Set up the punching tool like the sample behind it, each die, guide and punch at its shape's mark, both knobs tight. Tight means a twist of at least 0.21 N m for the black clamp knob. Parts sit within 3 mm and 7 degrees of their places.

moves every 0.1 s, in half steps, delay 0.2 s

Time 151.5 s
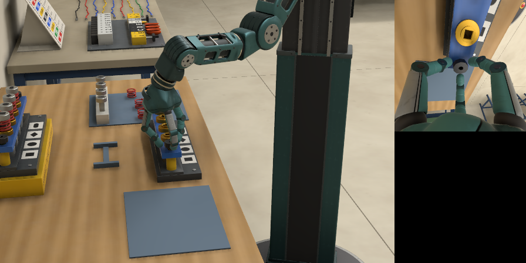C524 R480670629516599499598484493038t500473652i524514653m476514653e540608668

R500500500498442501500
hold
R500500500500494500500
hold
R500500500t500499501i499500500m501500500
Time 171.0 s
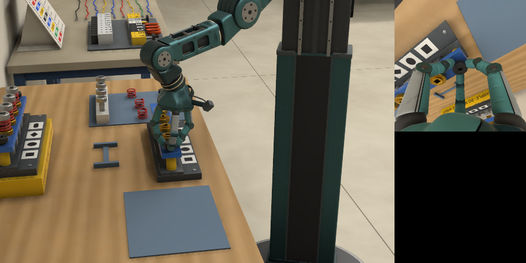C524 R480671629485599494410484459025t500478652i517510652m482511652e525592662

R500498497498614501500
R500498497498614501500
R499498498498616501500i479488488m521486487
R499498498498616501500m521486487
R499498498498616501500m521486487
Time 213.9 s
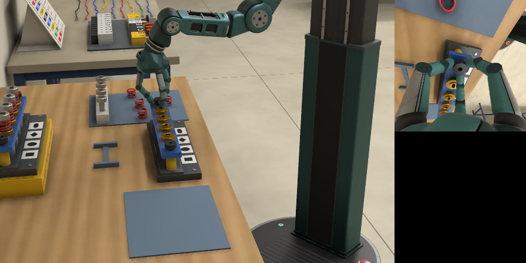C524 R468670710512599496595488471029t500477653i519511652m480512653e540611728

R500500500502616499500
R500498500500616500500
R500498500500616500500t500516492i480489488
R500498500500616500500i480489488
R500498500500616500500
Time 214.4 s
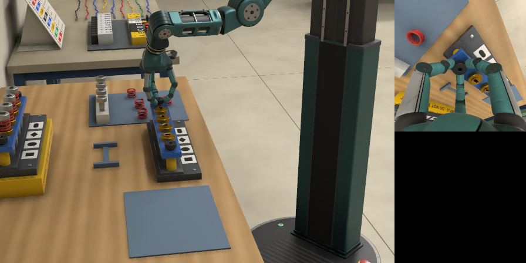C524 R468671710503599488526488404025t500479652i517510651m481511652e531603723

R500498500499616498500
R500498500499616498500
R500498500499616498500
R500498500497616500500
R500498500497616500500
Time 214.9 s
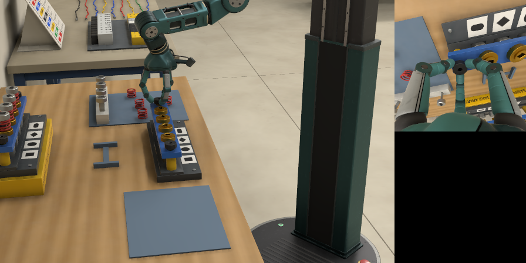C524 R468671709491599492432488428025t500479652i517510651m481511652e520592722

R500498500497616500500
R500498500497616500500
R500498500497618500500
R500498500497616500500
R500498500498616501500i479489489m523486486
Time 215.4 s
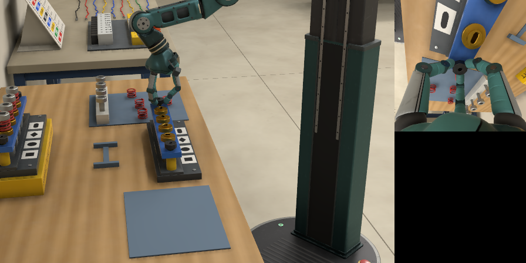C524 R468671709488599503403487519025t500479652i517510651m481511652e520593728

R500498500497616503500i480489489m523486486
R500498500497618503500
R500498500497618503500
R500498500498616501500
R500498500498616501500
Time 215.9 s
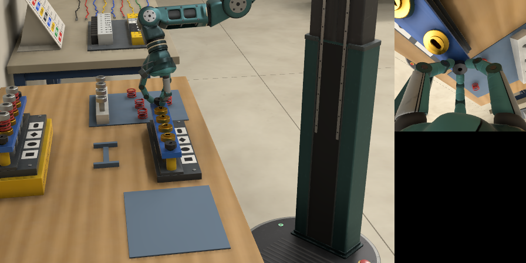C524 R468671709496599512465487593025t500479652i517510652m481511652e529604732

R500498500500618503500t500517492i480490489m523486486
R500498500500618503500i480490489m523486486
R500498500498614504500i480490489m523486486
R500498500498598504500i480490489m523485486
R500498500500576503500i480490489m523485486
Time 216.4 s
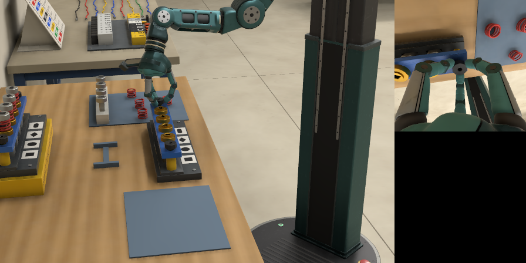C524 R468671710509599510561486578025t500478652i517510652m481511652e539611733

R499498498500544503500i480490489m523485486
Ri480490489m523485485
Rt500514493i483492491m520487488
R499498498500500500500t500512495i487494494m516489491
Ri487494494m516489491
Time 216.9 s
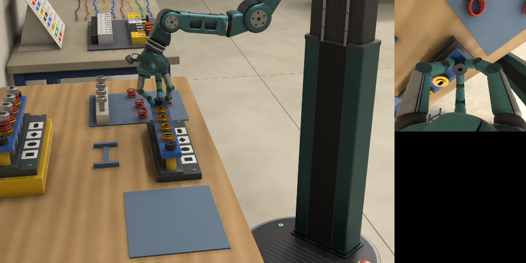C524 R468671710511599505589488543025t500478652i517510652m481511652e541613732

Rt500509496i490495495m513491493
R499498498500498500500t500503499i496498499m505497498
R500498500500488500500t500499500i500500499m499500500
R502498499500452500500t500499500i501500500
R502498499502412499500t500498500i501501500m499501500
R502500499502390499500t500498500i501501500m498501500
R502500499500384500500t500497500i502501500m497502500
